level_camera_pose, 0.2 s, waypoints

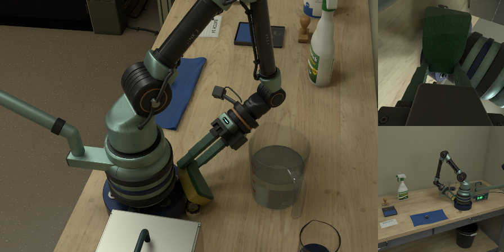R -54 765 689, -78 52 -35, -37 -83 -43, 39. Camera 825, -5 69 73, 100 7 0
R487691422422552465463417457039

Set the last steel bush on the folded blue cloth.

R487691423421548463468415457037
